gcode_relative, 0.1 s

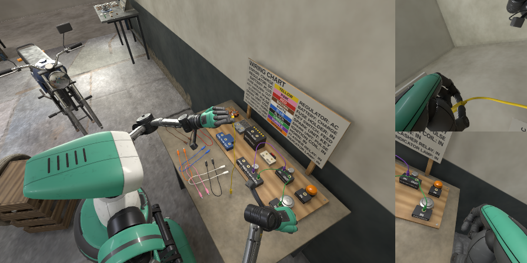R 526 -317 222, 3 9 -100, 96 -27 0, 11, tips 18 28 107, 18 66 108, 7 44 74, -10 40 66, -21 40 59. L 554 -4 450, 91 -42 -1, 26 58 -77, 0, tips 18 -37 105, 19 -57 108, 6 -45 63, -10 -43 56, -22 -42 51. Base. Camera 210 -459 984, 26 64 -72, 89 -45 -8

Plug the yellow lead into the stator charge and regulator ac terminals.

T1 G91 G1 X-5.4 Y14.1 Z-1.6 A2.8 B-1.2 C-1.5 S10.9
T2 G91 G1 X0.2 Y0.5 Z24.2
